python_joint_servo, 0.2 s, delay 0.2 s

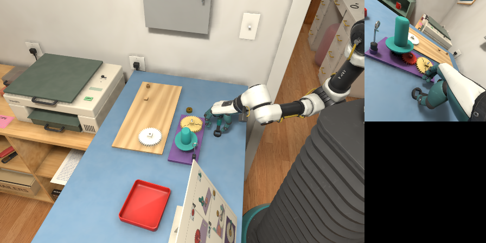R joints -17 15 120 -17 -73 51, 348 -356 42, 9 -4 -100, 74 -66 9, 43, tips 15 18 124, 23 76 125, 7 76 125, -10 40 62, -22 39 56. Torso joints 441. Base. Camera 700 273 783, -22 -67 -71, -95 30 2
arm.servo_j([-0.301, 0.259, 2.103, -0.297, -1.278, 0.893])
arm.gripper.move(0.043)
arm.move_thumb(0.015, 0.018, 0.124)
arm.move_index(0.023, 0.076, 0.125)
arm.move_middle(0.007, 0.076, 0.125)
arm.move_ring(-0.010, 0.040, 0.062)
arm.move_little(-0.022, 0.039, 0.056)
torso.move(0.441)
base.move(0.000, 0.000, 0.000)

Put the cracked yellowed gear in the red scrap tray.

arm.servo_j([-0.225, 0.110, 1.990, -0.657, -1.295, 1.287])
arm.move_middle(0.006, 0.076, 0.125)
arm.move_ring(-0.010, 0.040, 0.065)
arm.move_little(-0.021, 0.038, 0.058)
